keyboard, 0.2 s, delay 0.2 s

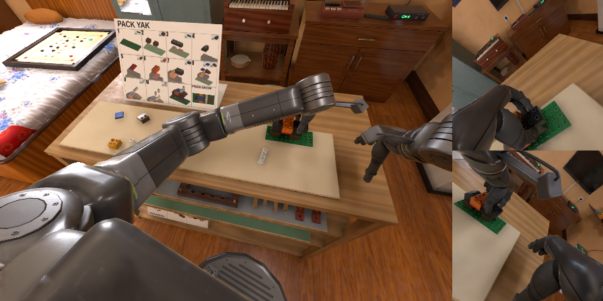R 342 423 276, 0 100 0, 24 0 97, 96, tips 15 -12 123, 21 106 124, 4 106 125, -13 107 122, -28 104 102. L 224 457 434, 1 100 2, -28 2 -96, 31, tips 15 -23 124, 24 -69 126, 6 -69 125, -10 -43 56, -22 -41 51. Base. Head 28 50. Camera 533, -3 81 59, 100 4 0

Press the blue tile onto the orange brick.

L> r15 k1 z11 ring 0 1 4 little 1 2 4
